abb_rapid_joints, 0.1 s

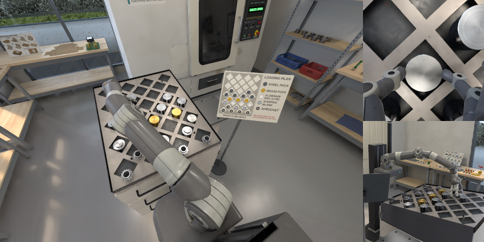R joints -26 69 -34 44 16 60 77, 900 176 92, 39 0 -92, -1 -100 0, 68, tips 0 -46 176, 30 113 166, 0 45 178, -30 113 166. Torso joints 828. Base. Head -27 48. Camera 12 121 798, 60 -31 -74, -45 -89 0
MoveAbsJ [-25.7,69.0,-34.2,43.6,15.8,60.0,76.9], vmax, fine, tool0;
g_MoveTo 67.9;
Set_thumb [0.0,-46.1,175.6];
Set_index [30.3,112.9,166.2];
Set_middle [0.0,45.1,177.8];
Set_ring [-30.3,113.0,166.1];
Set_torso [827.7];
Set_base [0.0,0.0,0.0];
Set_head [-27.0,47.8];

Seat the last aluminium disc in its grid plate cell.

MoveAbsJ [-25.6,67.3,-34.9,42.4,14.3,63.3,76.3], vmax, fine, tool0;
g_MoveTo 52.9;
Set_thumb [0.0,-16.6,167.8];
Set_index [30.3,104.9,171.2];
Set_middle [0.0,-1.8,161.9];
Set_ring [-30.3,105.0,171.1];
